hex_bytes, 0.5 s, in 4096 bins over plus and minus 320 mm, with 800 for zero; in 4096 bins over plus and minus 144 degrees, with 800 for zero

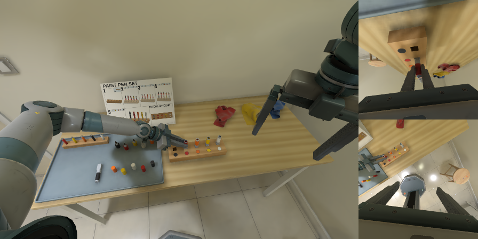R 260 320 216, 0 100 -1, 86 0 -51, 128. L 27 719 466, 76 63 11, -15 0 99, 19. Base. Camera 808, 0 75 67, 100 0 0

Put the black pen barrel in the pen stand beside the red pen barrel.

8008008008008008000007FD8007FF7FF7FE800AC6800800800
